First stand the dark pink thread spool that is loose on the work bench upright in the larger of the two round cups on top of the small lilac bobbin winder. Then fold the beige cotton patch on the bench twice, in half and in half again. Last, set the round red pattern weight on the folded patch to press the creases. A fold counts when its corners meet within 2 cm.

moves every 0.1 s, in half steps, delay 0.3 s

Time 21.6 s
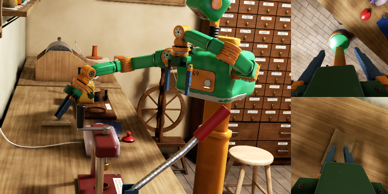C515 R416649696450583475455501589020e486591743 L538601659499600500417500555080e580555633

R515520514502514494500
R510516507501508496500
hold
hold
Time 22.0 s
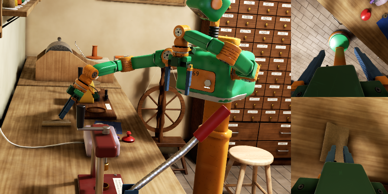C515 R418651700451586485471501596020e486591743 L538601659499600500417500555080e580555633

hold
R503500502
R503506502502500501500
R503510502
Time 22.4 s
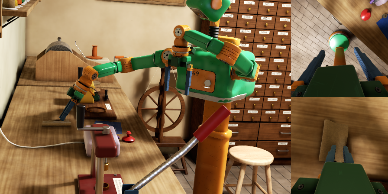C515 R419652700452587486473501596020e486592742 L538601659499600500417500555080e580555633

R503510502
R503510502
R504506501
R504504501500500500497
